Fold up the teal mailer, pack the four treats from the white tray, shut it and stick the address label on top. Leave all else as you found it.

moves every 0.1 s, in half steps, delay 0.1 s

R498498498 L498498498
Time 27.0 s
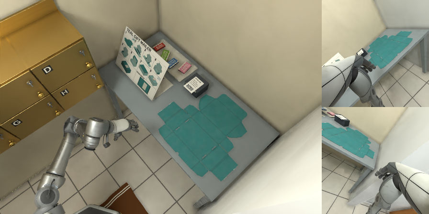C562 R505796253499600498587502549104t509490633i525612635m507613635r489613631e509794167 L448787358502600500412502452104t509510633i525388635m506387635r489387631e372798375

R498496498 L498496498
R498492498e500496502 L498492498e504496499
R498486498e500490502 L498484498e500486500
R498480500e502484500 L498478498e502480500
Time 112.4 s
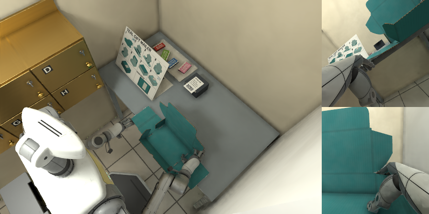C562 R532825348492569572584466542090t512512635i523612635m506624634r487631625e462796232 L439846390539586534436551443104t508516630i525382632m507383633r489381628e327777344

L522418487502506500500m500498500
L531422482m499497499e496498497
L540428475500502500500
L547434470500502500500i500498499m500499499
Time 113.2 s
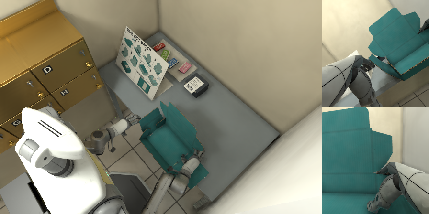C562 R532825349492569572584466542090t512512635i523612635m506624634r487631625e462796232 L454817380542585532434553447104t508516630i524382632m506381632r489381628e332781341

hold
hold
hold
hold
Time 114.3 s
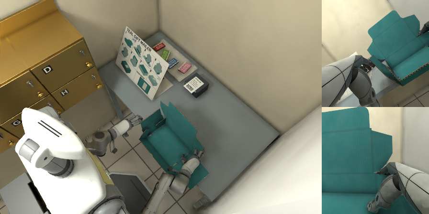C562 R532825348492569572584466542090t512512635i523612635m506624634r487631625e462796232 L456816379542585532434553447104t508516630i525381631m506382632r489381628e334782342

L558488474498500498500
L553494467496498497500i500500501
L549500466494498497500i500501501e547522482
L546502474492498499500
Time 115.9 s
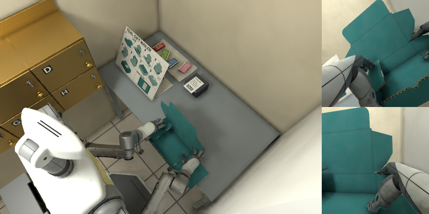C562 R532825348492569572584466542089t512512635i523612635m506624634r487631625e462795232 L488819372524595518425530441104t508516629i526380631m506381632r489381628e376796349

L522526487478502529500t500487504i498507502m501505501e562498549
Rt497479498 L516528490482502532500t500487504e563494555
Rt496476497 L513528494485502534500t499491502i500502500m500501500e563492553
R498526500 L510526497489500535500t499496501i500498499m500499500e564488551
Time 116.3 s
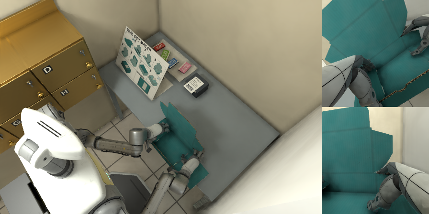C562 R532825348492569572584466542088t512513635i523612635m506624634r487631625e462796232 L491823368503600505420506440104t509512631i525388633m506385633r489383630e389795360

L499520510498500532500t499498500i500497499m500498500r499503501e551484551
L489516523506502529500t499500500i500497499e535486541
L491512523507500519500t499501499i500497499m500498499
Lt499502499
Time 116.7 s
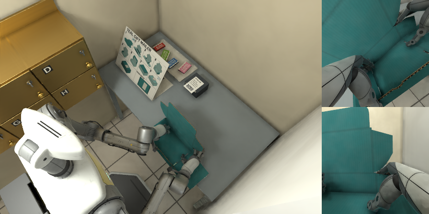C562 R532825348492569572584466541088t512513635i523611635m506624634r487631625e461795232 L489826369482598505420489441104t509513631i525384632m506384633r490384630e397792367

hold
Lt500496501i500501500m500501500
Lt500495502
L497506506t500495502
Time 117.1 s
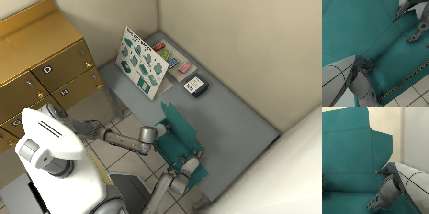C562 R532825348492569572585466541088t512513635i523611635m506624634r487631625e461795232 L489826370481598506420488441104t508514630i525384632m506383632r490384630e397792367

L494516499492498503500t499496501
L488526496487496506500t499496501
L485524504t499497501
L486516516499496504500t499498500
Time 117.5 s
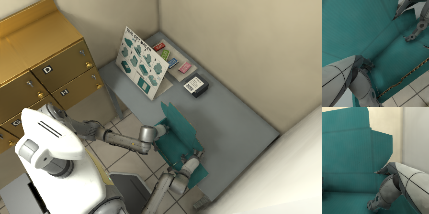C562 R532825348492569572584466541088t512513635i523611635m506624634r487631625e462795232 L487829368478598500421483441104t509511631i525384632m506383632r490385630e396793366

L483512522503498505500t499497500
L482512526t499497500
L482510528500496502500t499498501i500501501
L480508530t499498501
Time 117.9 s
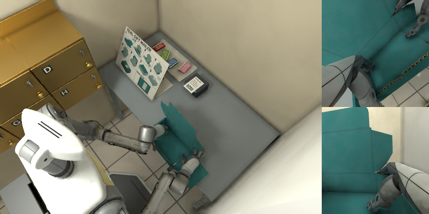C562 R532825348492568573585466541088t512513635i523611635m506624634r487631625e461796232 L486829370478597503421484442104t509510631i525384632m508383632r496384629e394792367

L480506530t499497501i500502501m498501501
R501526496 L480504528t499496501r491504502
L482500526t499499500
L485496524t499502500i500499500
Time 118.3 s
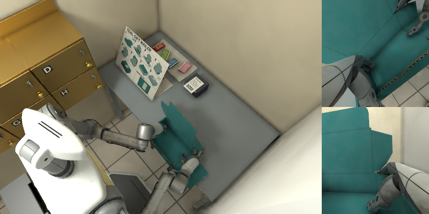C562 R532825349492568573585466541089t512513635i523611635m506624634r487631625e461796233 L483829373478597502420483442104t509509632i525386633m509382632r497383629e392792369

L485494522502492502500t499503499i500498500
L487494520
L489494519r493503501
Lt499502499i500499499m498498499r492496498
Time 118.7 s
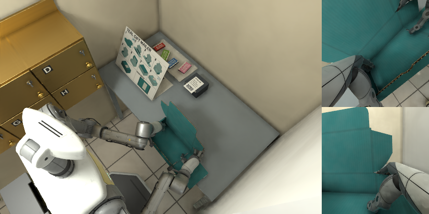C562 R532825349492568573585467541089t512512635i523611635m506624634r487631625e461796233 L482828374477597502420482443104t509512631i525384633m509384633r497385630e391792370

R501524492
Lt500503499i500498499m498499500r493496498
L492494515502490500500t500501500i500500501m498501501r491501502
L497482510497494510500t500497502i500504502m497505503r492503503
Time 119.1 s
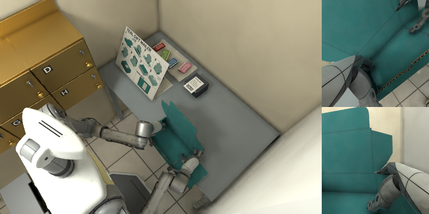C562 R532825349492568573585467541089t512512635i523611635m506624634r487631625e461796233 L482828375476597502420481443104t508514630i525382632m509380632r497383628e392792370

L499470506493498519500i500506503r492504503
L503466508489500523500t500496502i500505502m498506503r492505502e548490515
L505468511487502520500t500497502m498506502e548488519
L508472517488504516500t500499500i499500500m499502500
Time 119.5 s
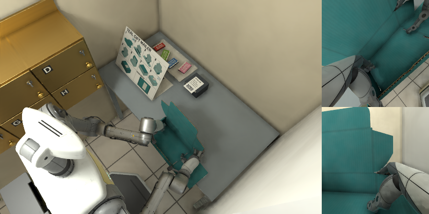C562 R532825349492568573585467541089t512512635i522611635m506624634r487631625e461796233 L482822375462593496421466449104t509511632i525388635m508385635r494386631e401790373

L511476524490508511500t500491502i500505501m499504500
L516484528495508505500t500483504i500510503m499506501
R499524492t497480497 L518492529500508502500t500483503i500510502
Rt496477497 L513496522502504498500t499507498i500495499m500499500r497500500
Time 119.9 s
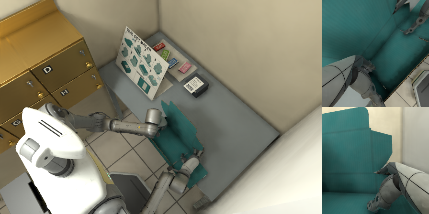C562 R532825349492568573585467541089t512512635i523611635m506624634r487631625e461796233 L485818378455589493420456459089t510498636i525395637m507391635r493390631e407787377

Rt496474496 L504498513r497498500
Rt496472496 Lr496497500
Lm499499500r494497500
Rt496471495 L497500508504498499500t500501500r493497499
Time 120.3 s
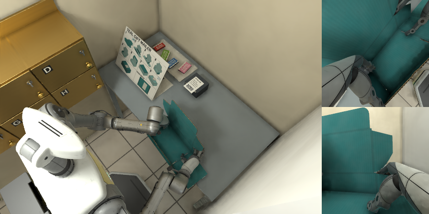C562 R532825349492568573585466541089t512512636i523611635m506624634r487631625e461796233 L486818380455589494419457460103t509509633i525390636m507389635r493390632e408787378

L493506507508502489500r494497499
L489510509511504481500r494496499
L489514509510502485500r493496499
L491516507507500491500
